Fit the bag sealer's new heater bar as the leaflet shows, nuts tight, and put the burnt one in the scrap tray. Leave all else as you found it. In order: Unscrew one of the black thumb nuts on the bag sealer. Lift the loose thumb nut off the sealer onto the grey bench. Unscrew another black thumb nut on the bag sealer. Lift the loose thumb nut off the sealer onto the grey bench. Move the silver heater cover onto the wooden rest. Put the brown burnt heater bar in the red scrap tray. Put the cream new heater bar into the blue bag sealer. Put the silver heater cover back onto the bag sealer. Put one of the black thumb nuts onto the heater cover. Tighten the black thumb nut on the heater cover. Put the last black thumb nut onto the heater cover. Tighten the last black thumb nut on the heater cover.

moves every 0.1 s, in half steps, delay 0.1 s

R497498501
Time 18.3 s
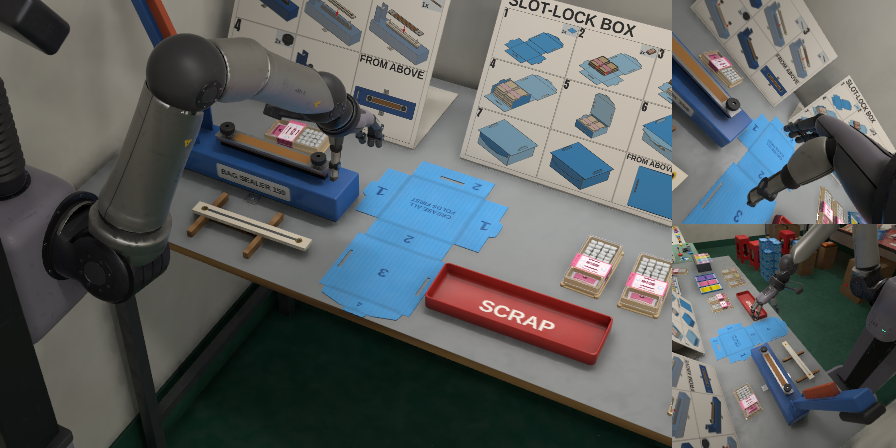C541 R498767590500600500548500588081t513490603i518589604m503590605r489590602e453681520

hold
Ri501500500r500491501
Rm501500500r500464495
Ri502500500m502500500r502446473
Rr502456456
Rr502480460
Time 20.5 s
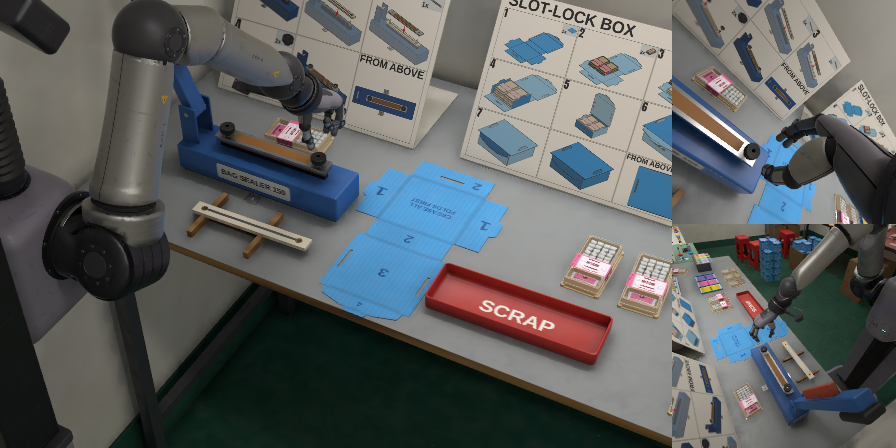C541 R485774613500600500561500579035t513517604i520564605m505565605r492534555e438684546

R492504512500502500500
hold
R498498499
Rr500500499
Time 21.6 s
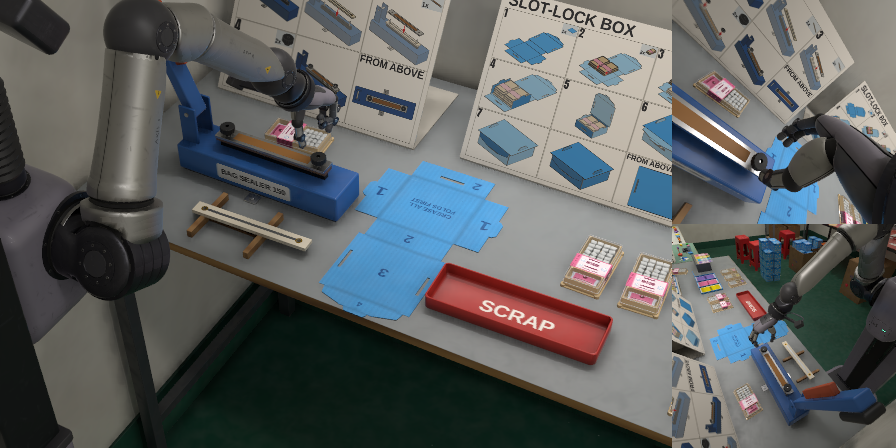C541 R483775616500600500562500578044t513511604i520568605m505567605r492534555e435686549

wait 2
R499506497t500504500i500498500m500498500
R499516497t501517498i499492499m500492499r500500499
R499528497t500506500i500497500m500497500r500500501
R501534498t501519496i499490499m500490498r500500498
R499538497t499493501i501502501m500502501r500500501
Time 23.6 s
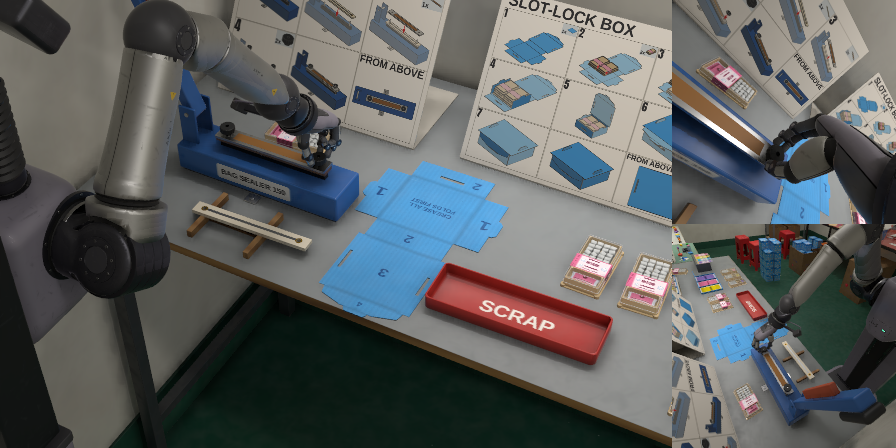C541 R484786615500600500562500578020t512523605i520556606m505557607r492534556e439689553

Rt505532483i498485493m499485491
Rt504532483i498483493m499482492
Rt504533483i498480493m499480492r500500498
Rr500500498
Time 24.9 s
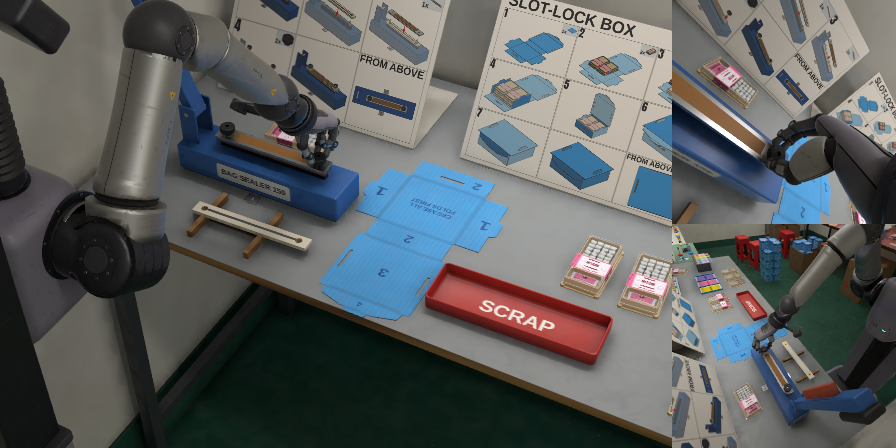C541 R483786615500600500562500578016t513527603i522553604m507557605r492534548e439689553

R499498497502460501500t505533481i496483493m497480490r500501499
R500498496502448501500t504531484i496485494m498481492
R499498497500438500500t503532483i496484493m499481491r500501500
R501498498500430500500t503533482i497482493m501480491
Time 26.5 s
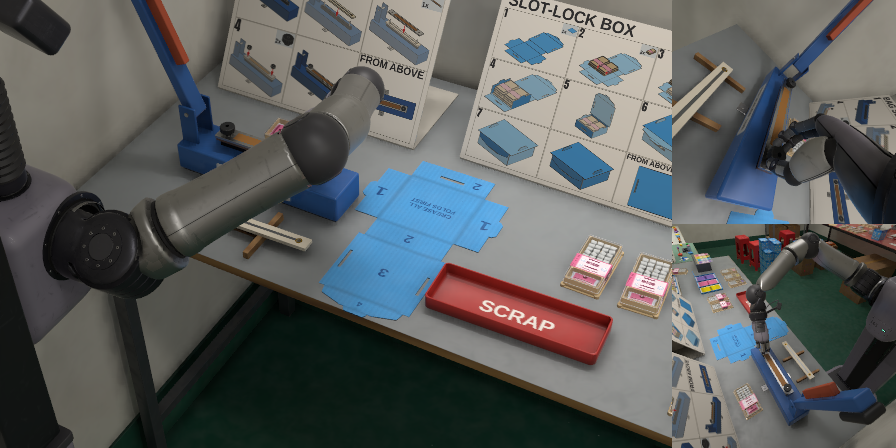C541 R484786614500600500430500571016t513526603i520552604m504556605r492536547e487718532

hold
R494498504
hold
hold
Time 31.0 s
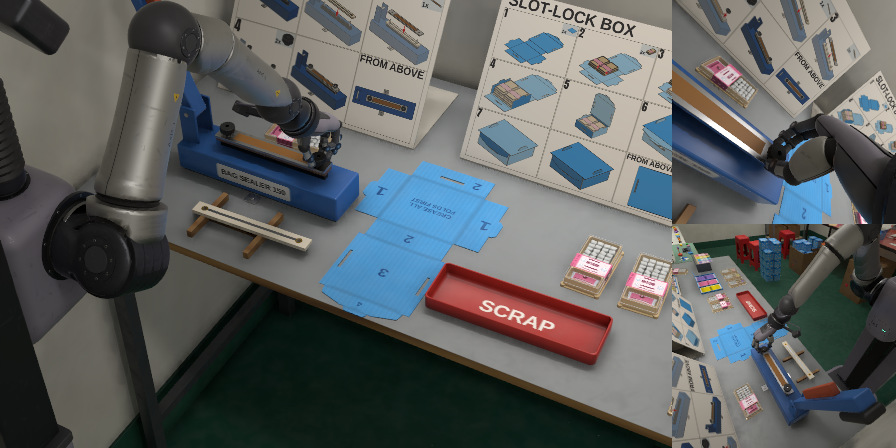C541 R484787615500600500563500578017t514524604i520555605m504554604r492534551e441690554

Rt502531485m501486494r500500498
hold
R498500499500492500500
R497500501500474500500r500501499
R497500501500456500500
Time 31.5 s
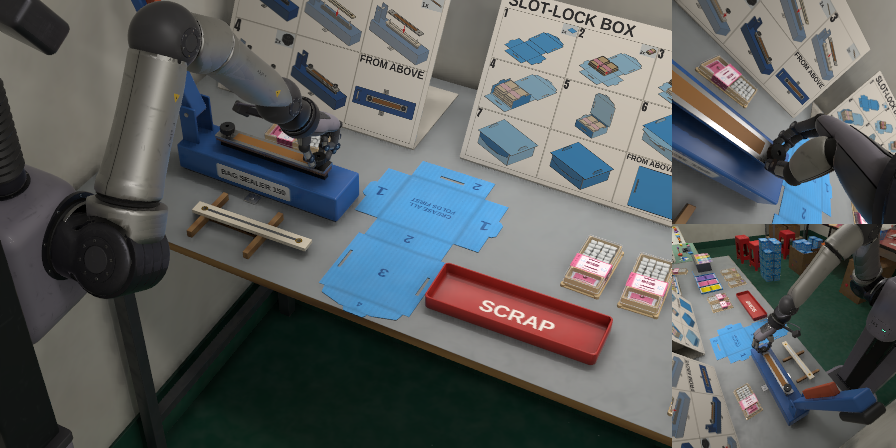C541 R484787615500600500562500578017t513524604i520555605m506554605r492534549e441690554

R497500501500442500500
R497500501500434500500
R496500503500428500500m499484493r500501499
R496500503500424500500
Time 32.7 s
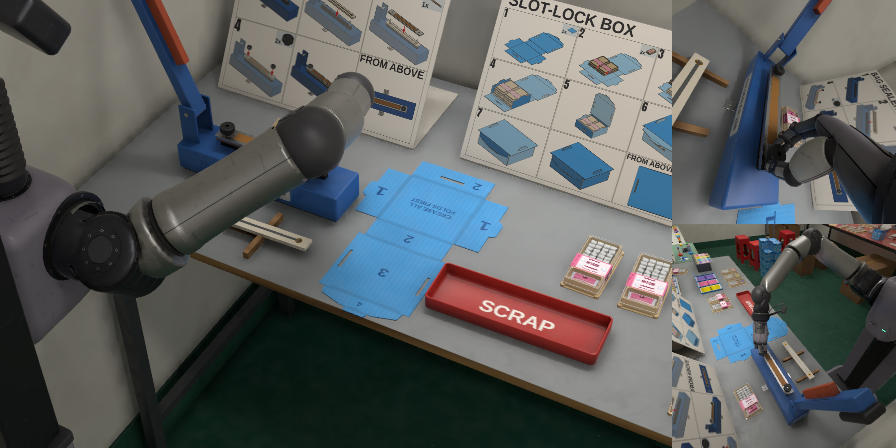C541 R484787615501600500445501583018t512523604i520553605m506554605r492536547e486715530

R495500502499404502500
R493500501499406502500
R493500501499406502500
R493500501500408500500
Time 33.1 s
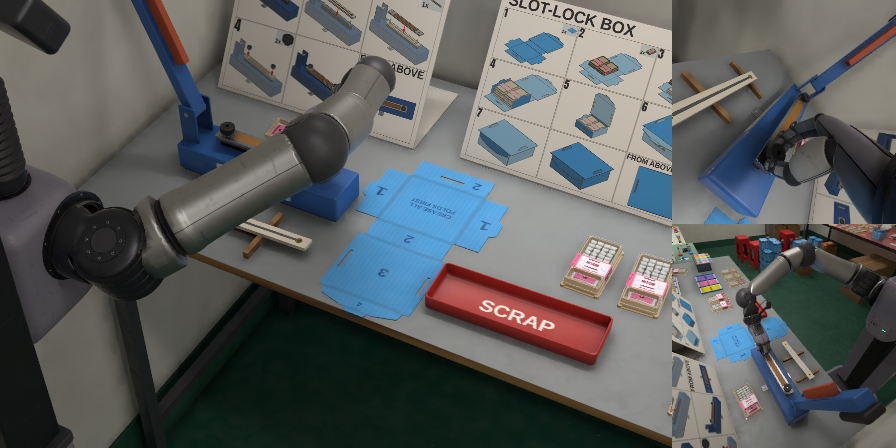C541 R484787615500600500410500543018t514523604i520554605m506554605r492536547e486724540

R493498501500410500500
R493498501500414500500
R493498501499418502500
R494498499499422502500
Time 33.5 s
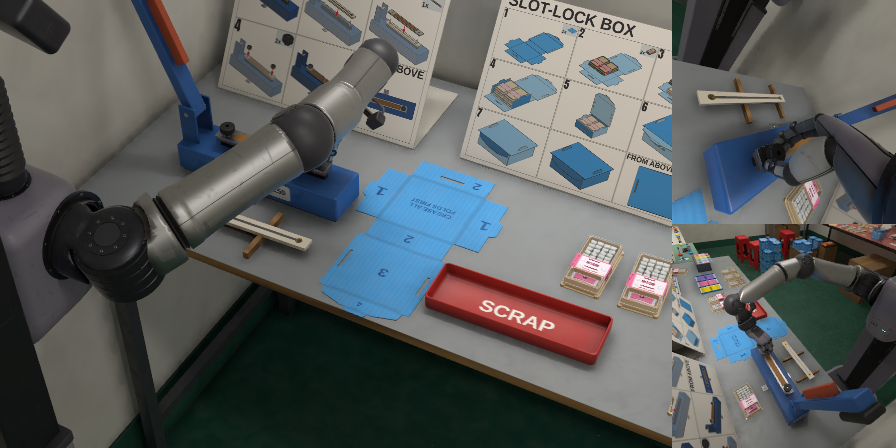C541 R484787615500600500400500493018t514524604i520554605m506554605r492536547e481729553

R493498501500426500500
R493498501498432499500
R493498501499438497500
R496498500498452499500
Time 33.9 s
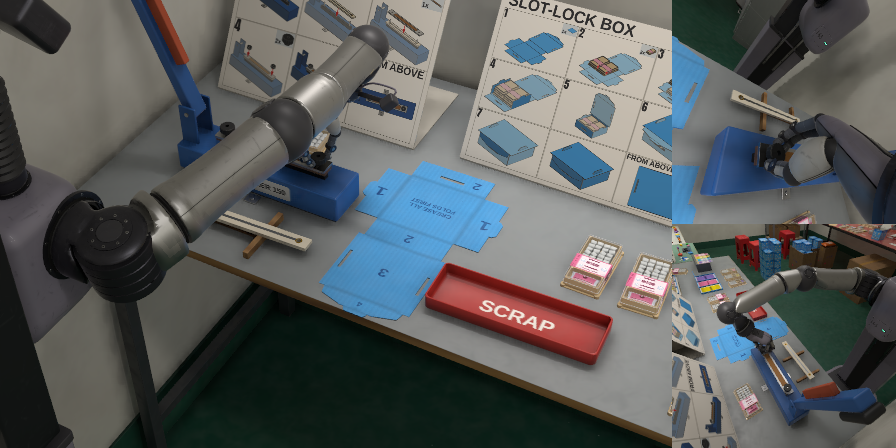C541 R484787615499600500412500452018t514524604i520554605m506554605r492536547e473734563

R496498500
R496498500500488500500
hold
Rm498486494
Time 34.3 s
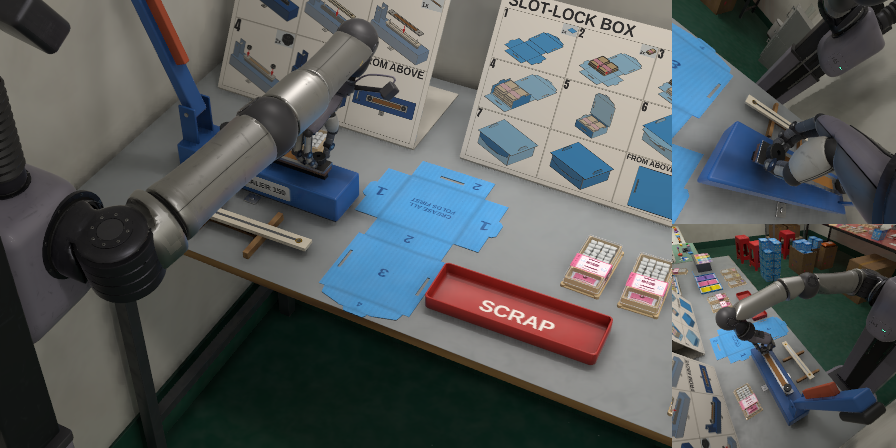C541 R484787615499600500424499435018t514524604i520554605m506554605r492536547e469737568

hold
Rt502525490i498489496m499490496
Rt500509498i499496499m501497499
Rt500499500i500501500m501501500
Rt500498500i500502500m501502500
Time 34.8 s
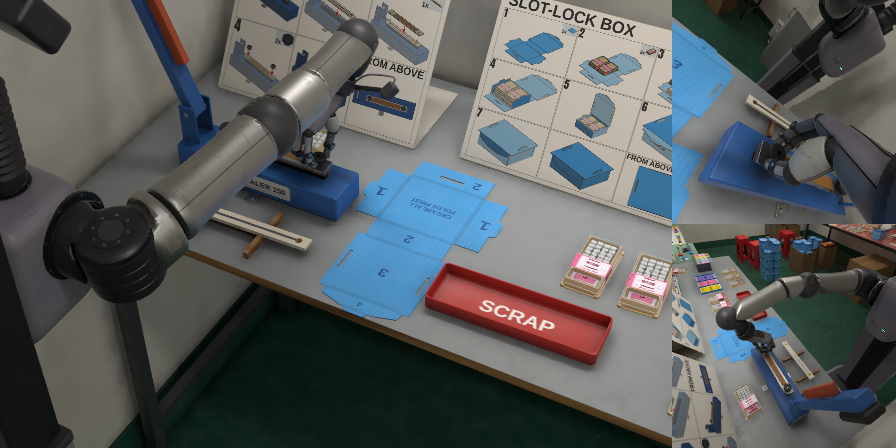C541 R484787615500600500425500434018t514523604i520555605m504553605r492536547e469737567

Rt500497500i500503500m501503500
Rt500497500i500504500m501504500
Rt499493500i500508500m500508500r500498504
Rt499494500i500505500r500499504
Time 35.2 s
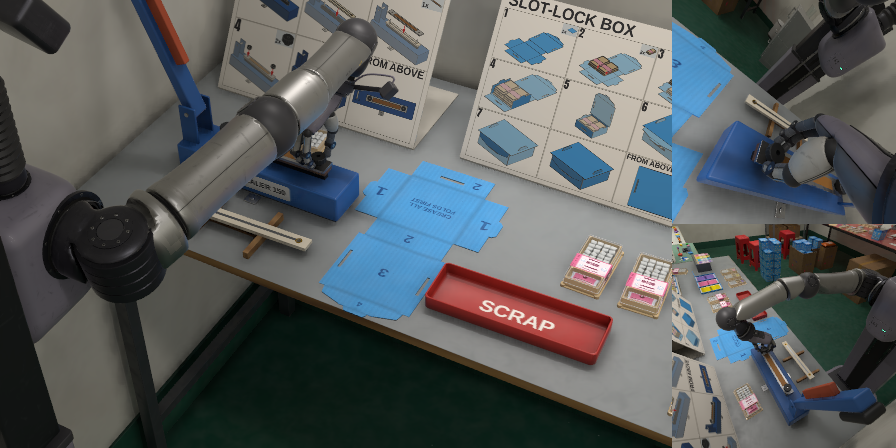C541 R484787615499600500425500434025t514520604i520558605m506557605r492536547e469737568

Rt499497500i500503500r500499504
Rr500499504
R498498499500502500500r500499504
R498498499500520500500
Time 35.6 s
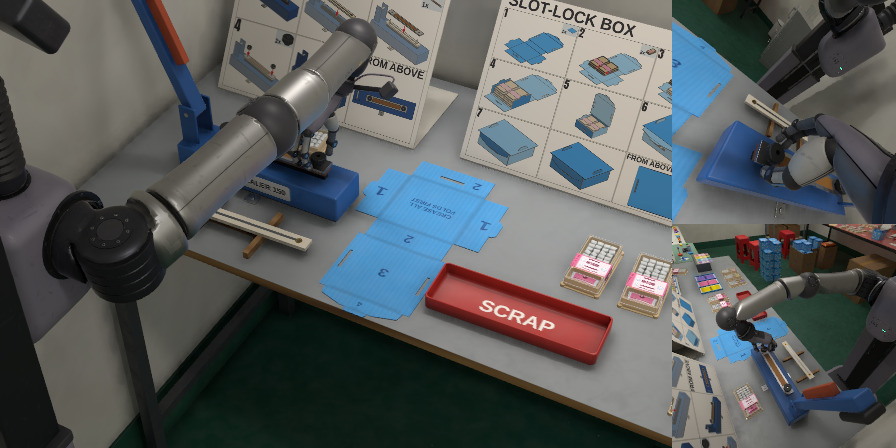C541 R484787615500600500425500434036t513515604i520563605m505563605r492535552e469737568

R498498499500542500500r500500502
R498498499501564498500
R498498499501578498500
R496498498500588500500
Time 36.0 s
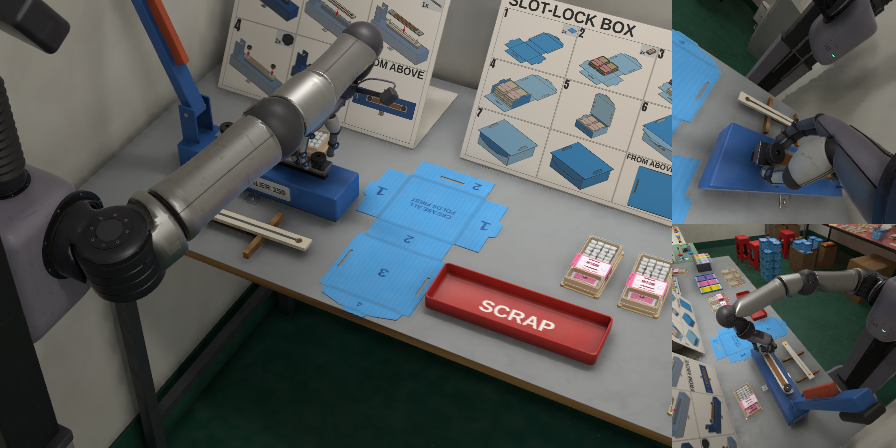C541 R484787615500600500414500449036t513515604i520563605m505564605r492534555e472735564

R496498500500594500500
R496496500500600500500
R498496499502604501500e550462404
R498496499502610501500
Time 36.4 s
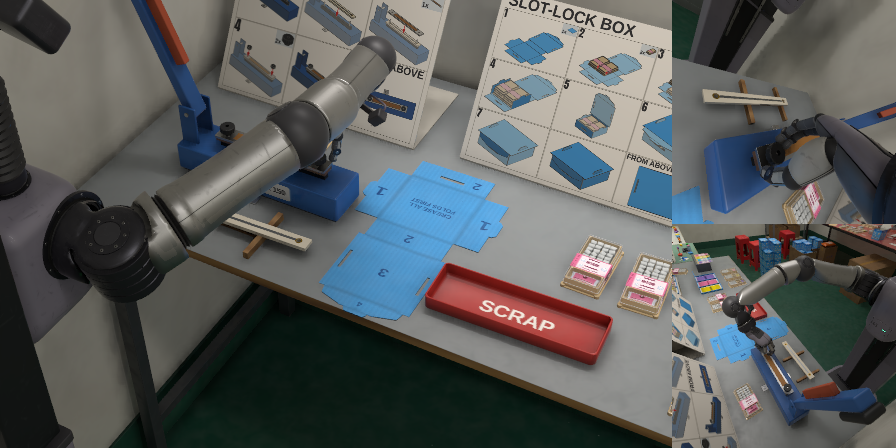C541 R484787616501600500400501499036t513515604i520563605m505564605r492534555e481728552

R498498499502612501500
R496498498502614501500
R496498498502614501500
R496498498502614501500
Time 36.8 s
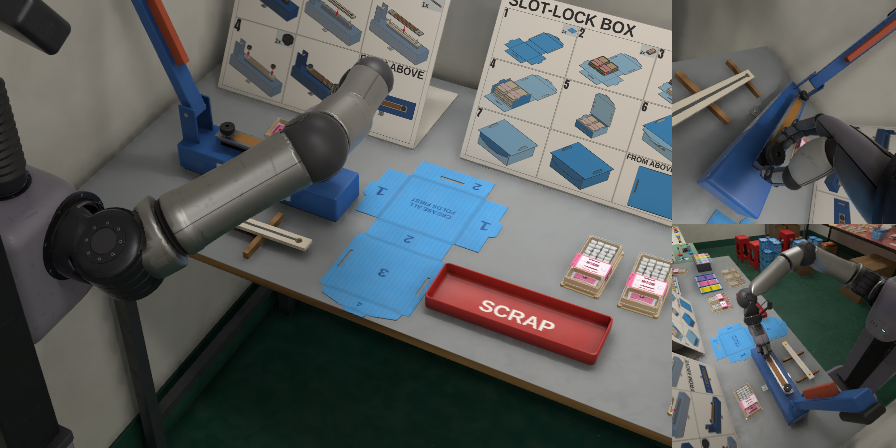C541 R484787616501600499419501559036t513515604i520563605m505564605r492534555e487721536

R496498500502614501500
R496498500500612500500
R498496499500610500500
R503496499500606500500
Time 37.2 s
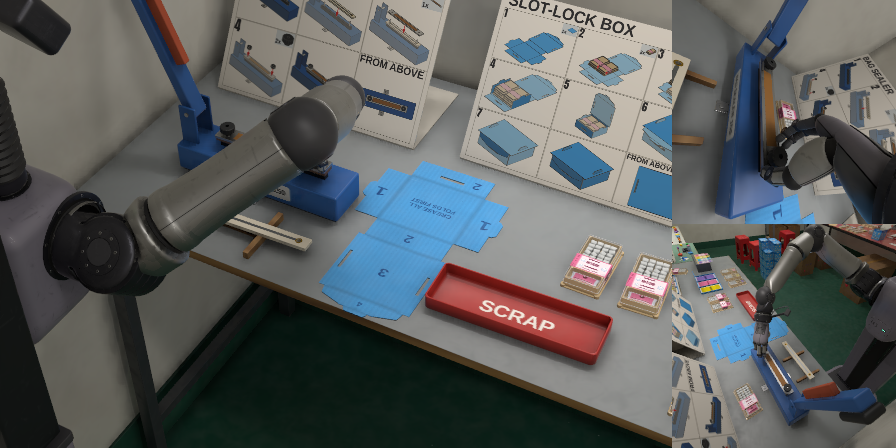C541 R483787616500600499471501596036t513515604i520563605m505564605r492534555e482708530

R505496498501602498500
R505496498501596498500
R503496499502590496500
R501496498501582498500
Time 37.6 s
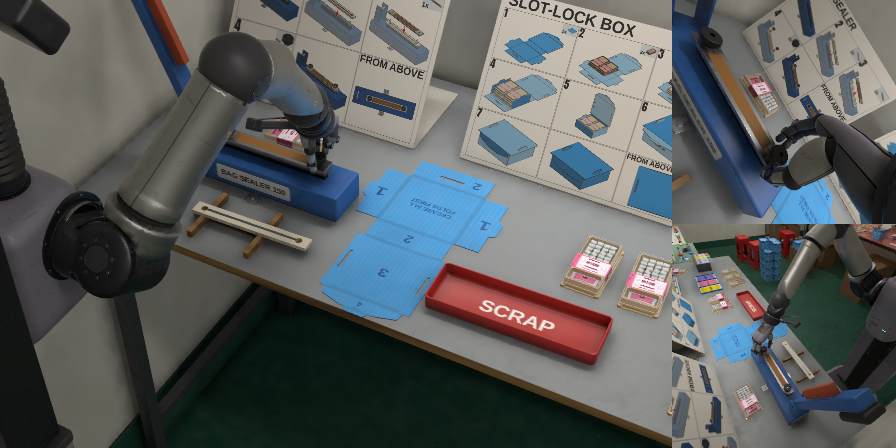C541 R484787615499600499529501596036t513515604i520563605m505564605r492534555e461692542

R498498499501572498500
R498498499501550498500
hold
hold
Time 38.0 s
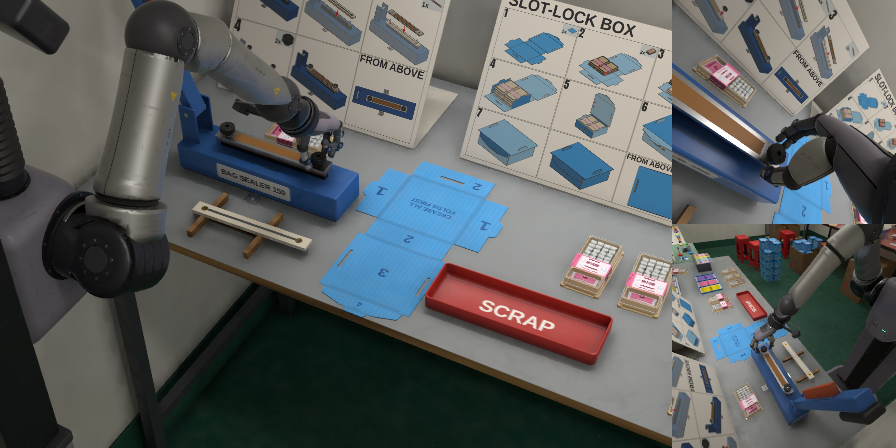C541 R484787615500600500567500575036t513515604i520563605m505564605r492534555e438690555

hold
hold
hold
hold
Rt500504500i500496500m500496500
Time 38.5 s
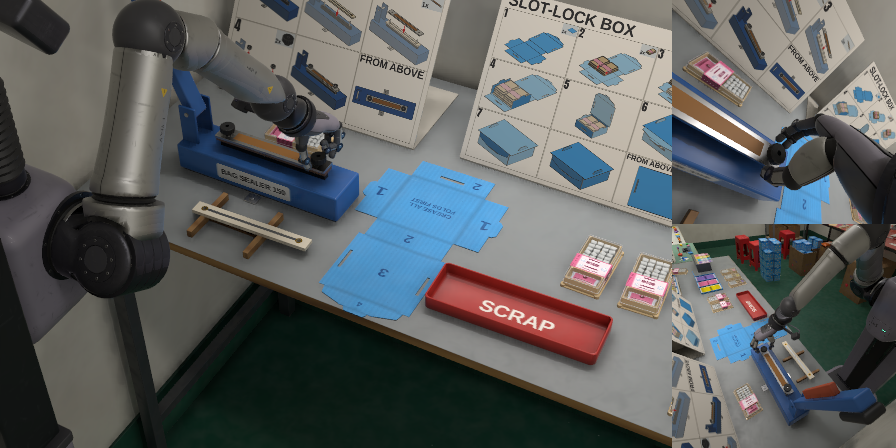C541 R484787615500600500569500572036t513515604i520563605m505564605r492534555e436691557

Rt500512500i500489500m500488500
Ri500489500
Rt500503500i500498500m500499500
Rt501513496i499495498m500495497r500500498
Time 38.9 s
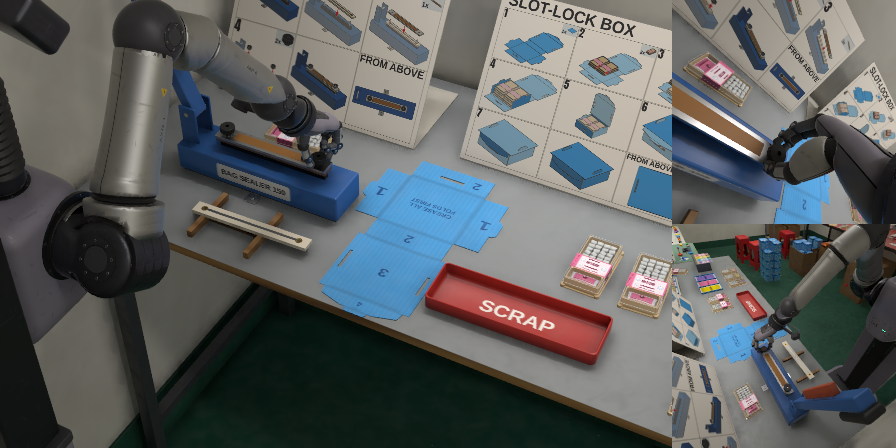C541 R484787615500600500569500572021t513522605i520556606m505556606r492534555e436691557

Rt503526489i498489495m499489494
Rt504532485i498484494m499485493r500500497
hold
R499498502500496500500t504531486i497483494m500485494r500500498
R498498504500480500500r500500498
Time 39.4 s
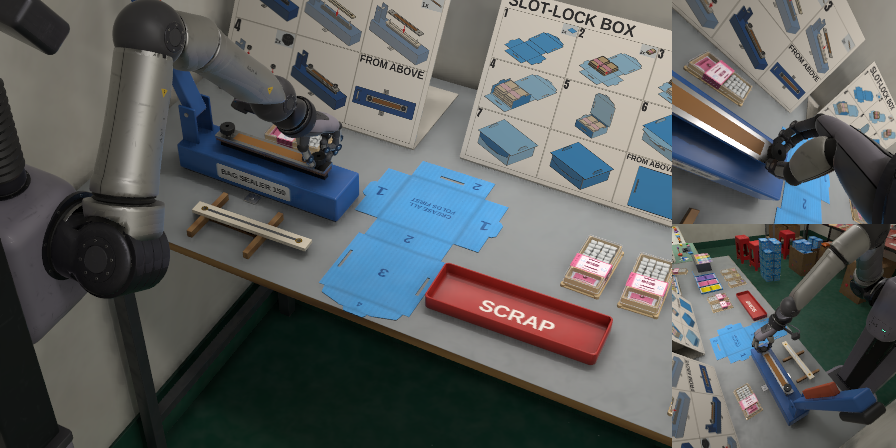C541 R484787615500600500569500572017t513525604i521555605m505554604r492534553e436691556

R498498504500462500500r500500498
R497498501500444500500r500500498
R497498501500432500500
R495498502500424500500t503528488i499484495m499488495r500500498
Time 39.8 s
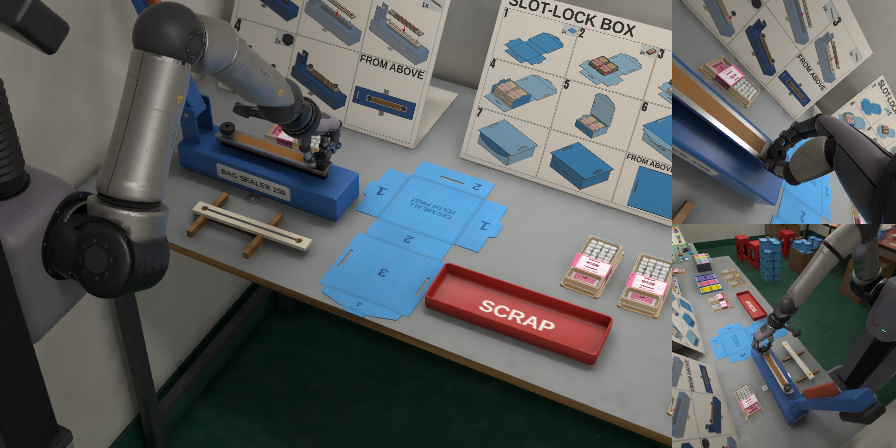C541 R484787615500600500556500583018t513524604i519555605m505554604r492534550e445690552

R494498504499418502500t502522491i500488496m499491496r500501498
R494498504499414502500t502524491i499487496m499490496
R494498504502408501500t502527488i498486495m500488495r500501499
R496498505502406501500t503531486i498485495m500487494r500501499
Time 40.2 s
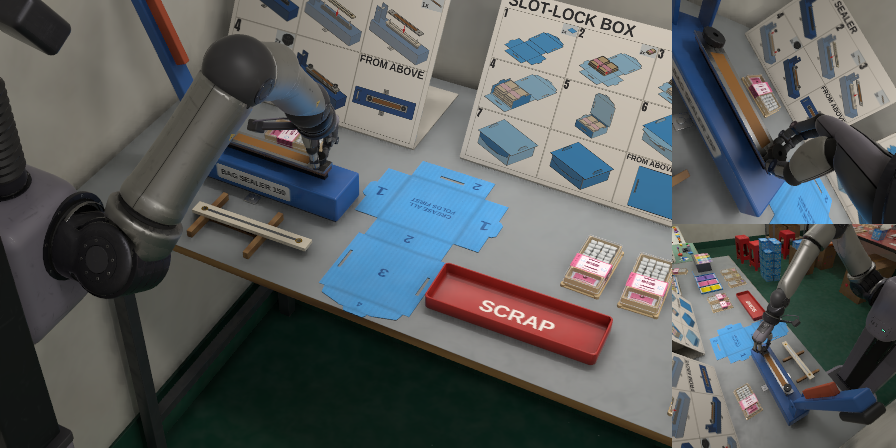C541 R484787615500600499514501599018t513524604i520554605m504554604r492535548e468695538

R496498503502402501500t504532485m501486494
R496498503500400500500
R496498503500398500500m500487494
R495498502502398501500
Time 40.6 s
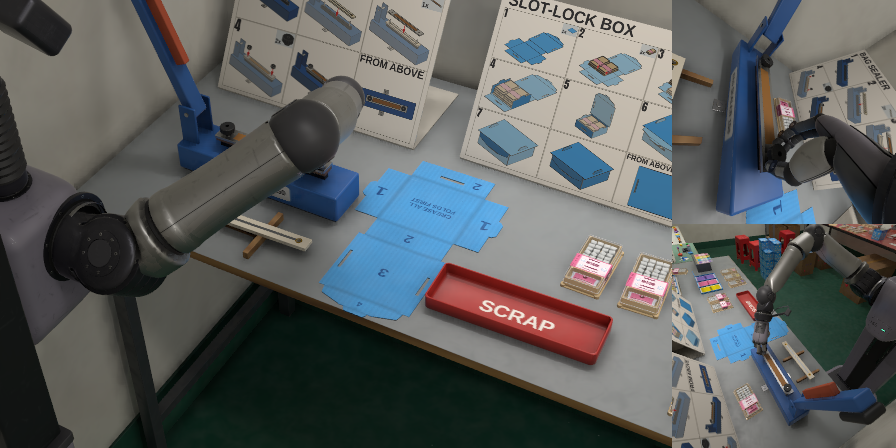C541 R484787615501600500460501592017t512523604i521553605m506553604r492536547e485712529

R495496502501396503500
R493498501501396503500
R493498501499398502500
R493496501499400502500
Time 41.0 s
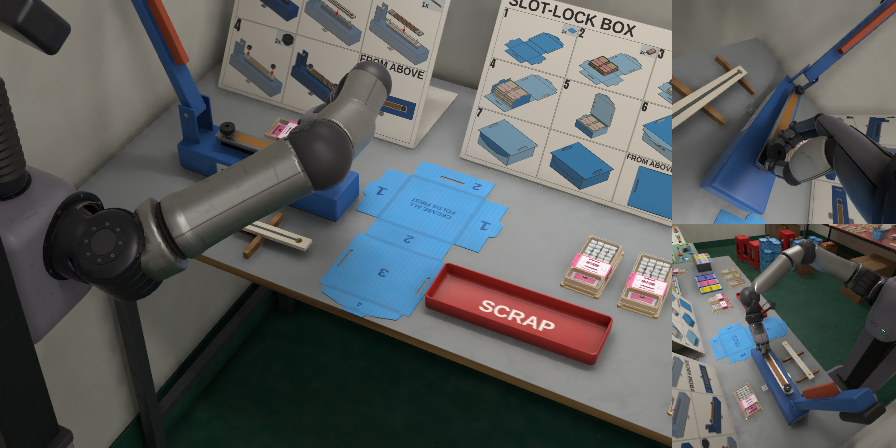C541 R484787615501600500412500548017t514524604i521554605m504553604r492536547e487725539

R493496501499404502500i497484494
R494496499499406502500
R494496499500410500500
R495496497498416499500
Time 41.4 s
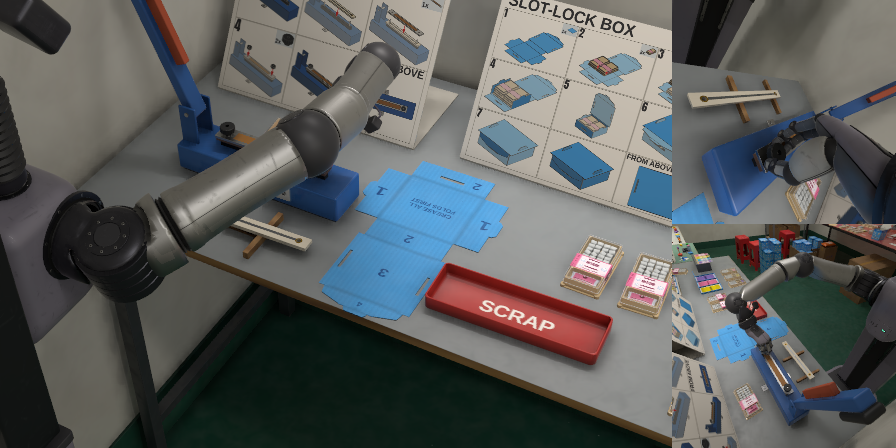C541 R484787615500600500400500502017t514524604i521554605m504553604r492536547e483730550

R495496497498422499500
R495496497498430499500
R495496497500438500500
R495496497500458500500
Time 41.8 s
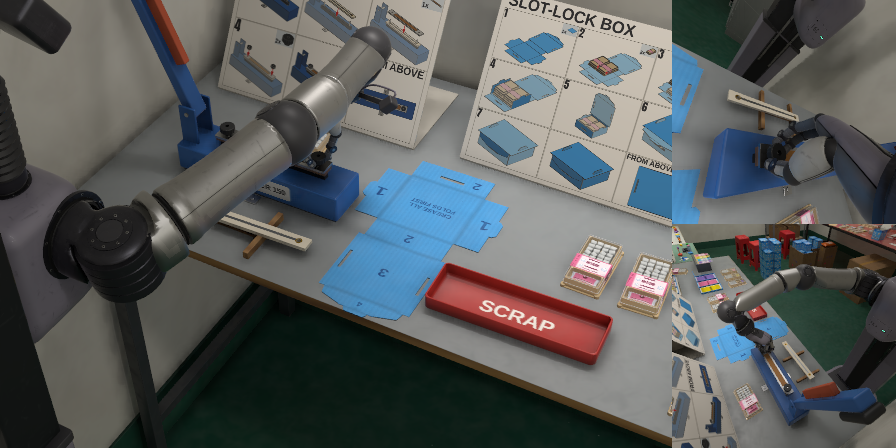C541 R484787615500600500410500457017t514524604i522554605m504553604r492536547e475734562

hold
hold
hold
hold
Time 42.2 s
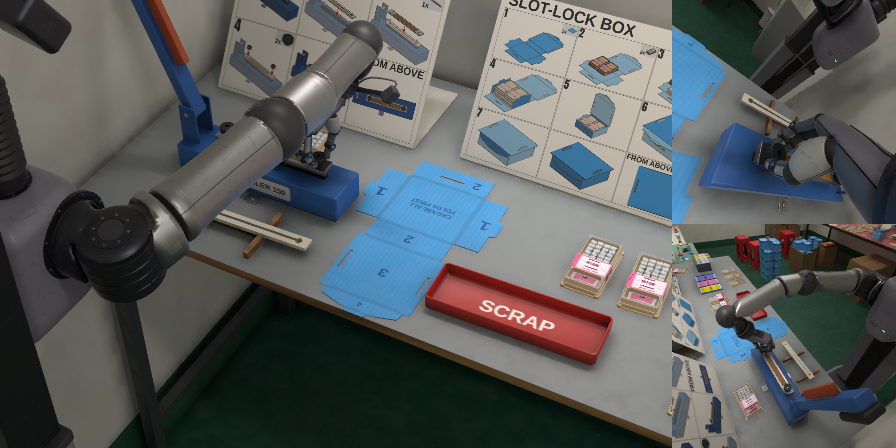C541 R484787615499600500419499441017t514524604i521554605m504553604r492536547e471736565

Rt500517494i498492497m501493497
Rt500501500i500500501m500499500
R496496498t500499500i500502500m500501500
R496496498501500498500t500498500i500503500m499503500
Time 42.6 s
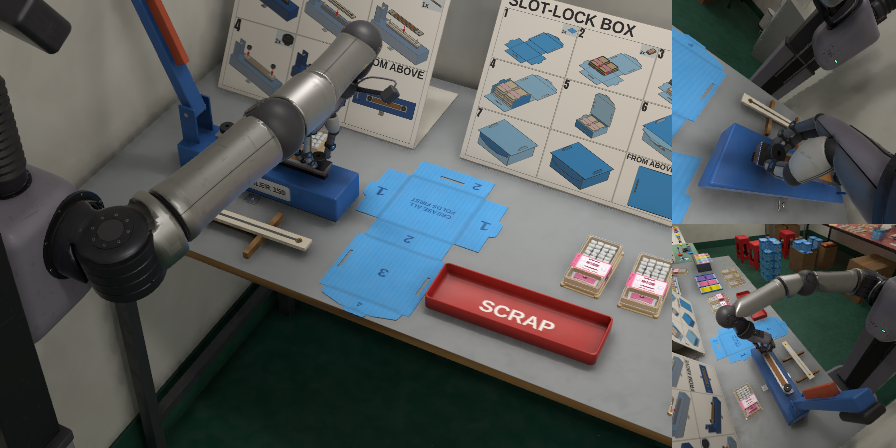C541 R484787615499600500419499441020t514521605i522555606m504554605r492536547e471736565

Rt500498499i500504499m500504499
Rt500494500i500507500m500508500r500499502
R498498499500500500500t499493500i499506500m501506501r500499504
Rt499496500r500498505
